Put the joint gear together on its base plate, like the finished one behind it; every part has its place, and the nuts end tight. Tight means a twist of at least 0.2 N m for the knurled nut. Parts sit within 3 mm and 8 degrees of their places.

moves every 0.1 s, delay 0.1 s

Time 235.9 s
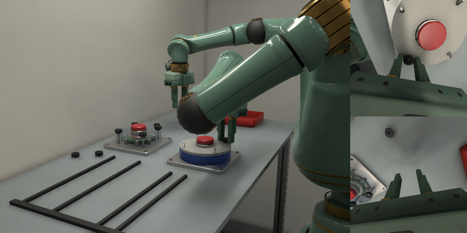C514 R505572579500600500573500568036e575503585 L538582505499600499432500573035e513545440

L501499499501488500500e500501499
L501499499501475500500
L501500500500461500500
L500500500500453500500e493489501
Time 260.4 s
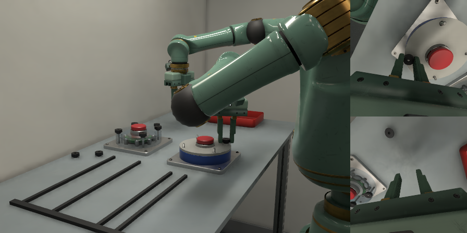C514 R505571579500600501573500568036e575503585 L538582505500600499400500502022e510541440

hold
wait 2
L500499500500501500500
hold
L500499500500501500500
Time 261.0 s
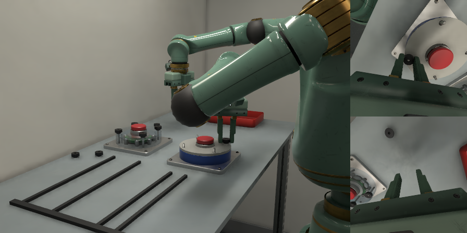C514 R505571579500600501573500568036e575503585 L538582505500600499400500503022e510541440

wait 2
L500499499501501500500
hold
L500499499500501500500
hold
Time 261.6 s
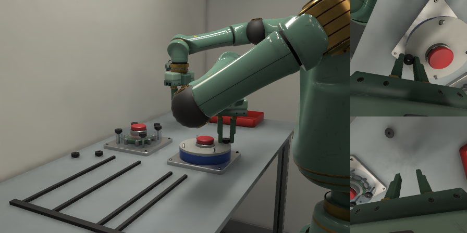C514 R505571579500600500573500568036e575503585 L538582505500600500400500504022e510541439

hold
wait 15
L500499499500501500500
L500499499500503500500
hold
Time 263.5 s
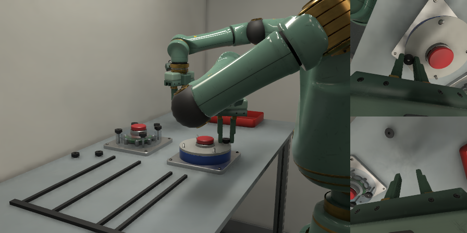C514 R505572579500600500573500568036e575503585 L538582505500600500400500506022e511541439

hold
L500499499500502501500
L500499499500503501500
hold
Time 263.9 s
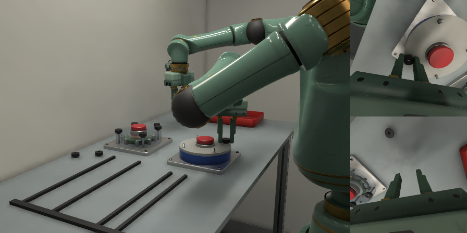C514 R505572579500600500573500568036e575503585 L538582505500600500400500509022e511541439

hold
L500499500500502500500
L500499500500503500500
hold
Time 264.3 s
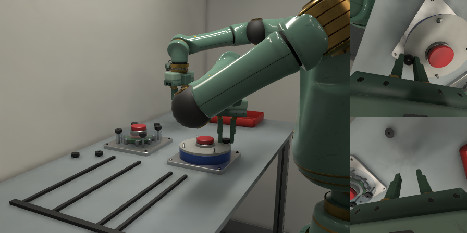C514 R505571579500600501573500568036e575503585 L538582505500600500401500511022e511542439

hold
L500499500500501500500
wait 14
L500499500500500500515
L500499500500500500514
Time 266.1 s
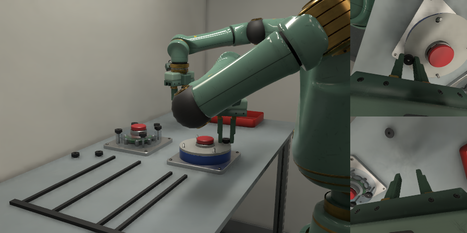C514 R505571579500600501573500568036e575503585 L538582505500600500401500512026e511542439

hold
hold
hold
L501495500
L501488500
